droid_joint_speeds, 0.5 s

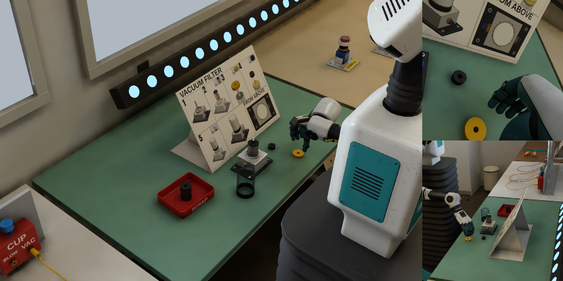R joints -5 31 91 9 -55 38, 416 -466 59, 0 0 -100, 86 -50 0, 52, tips 15 13 124, 21 80 125, 4 80 125, -13 81 122, -28 83 109. Torso joints 453. Base. Camera -227 793 1161, 50 -60 -62, -77 -64 0

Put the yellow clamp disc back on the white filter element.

[0.02, -0.04, -0.10, -0.03, 0.08, -0.03, 0.45, 0.000, 0.000, 0.000, 0.000, 0.000, 0.000, 0.000, 0.000, 0.000, 0.000, 0.000, 0.000, 0.000, 0.000, 0.000, 0.000, 0.000, 0.000, 0.000]
